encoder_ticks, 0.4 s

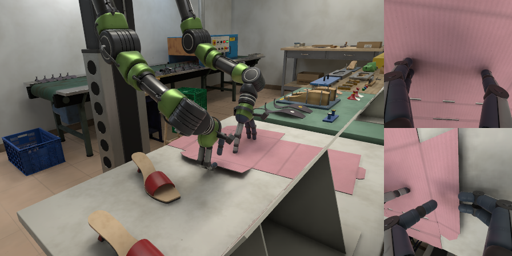R joints 11 20 48 58 -88 65, 534 -167 826, 0 34 -94, 1 -94 -34, 35, tips 0 -27 129, 12 25 130, -12 25 130. L joints -14 18 55 42 -67 90, 536 35 816, 0 0 -100, 2 -100 0, 126, tips 0 75 146, 12 -74 146, -12 -74 147. Torso joints 779. Base. Camera 924 -817 1213, -56 76 -34, 81 58 -4
2171,2271,2590,2706,1049,2782,35,0,-27,129,12,25,130,-12,25,130,1887,2250,2677,2528,1283,3074,126,0,75,146,12,-74,146,-12,-74,147,779,0,0,2048

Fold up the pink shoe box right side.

2159,2240,2671,2711,1035,2834,31,0,-27,129,12,22,130,-12,21,129,1885,2253,2664,2532,1291,3069,118,0,77,144,12,-68,148,-12,-69,149,779,0,0,2048
